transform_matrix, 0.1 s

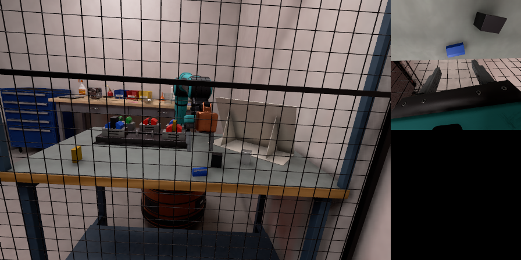R 922 -11 106, 28 1 -96, -5 100 0, 73. Base. Camera 1563 -170 346, -95 20 -25, 19 98 6
matrix: -0.958 -0.049 0.282 0.922 -0.047 0.999 0.014 -0.011 -0.283 0.000 -0.959 0.106; gripper: 0.073
base: 0.000 0.000 0.000

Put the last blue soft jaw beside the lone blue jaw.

matrix: -0.957 -0.028 0.289 0.927 -0.026 1.000 0.010 -0.009 -0.289 0.002 -0.957 0.086
